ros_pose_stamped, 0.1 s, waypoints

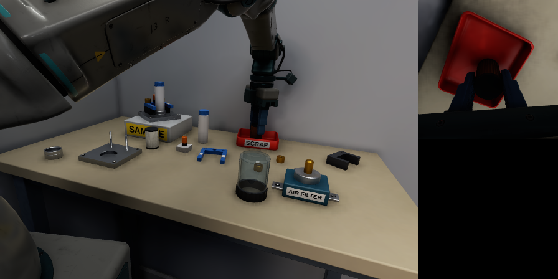R 630 -326 912, -1 0 -100, -92 -40 0, 33. Camera -85 -248 1109, 94 8 -32, 10 -99 4
pose: {position: {x: 0.6304, y: -0.3264, z: 0.9117}, orientation: {x: 0.837, y: -0.547, z: -0.003, w: 0.001}}
gripper: {position: 0.0333}

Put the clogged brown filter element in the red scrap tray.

pose: {position: {x: 0.6304, y: -0.3264, z: 0.9077}, orientation: {x: 0.837, y: -0.547, z: -0.003, w: 0.001}}
gripper: {position: 0.0473}
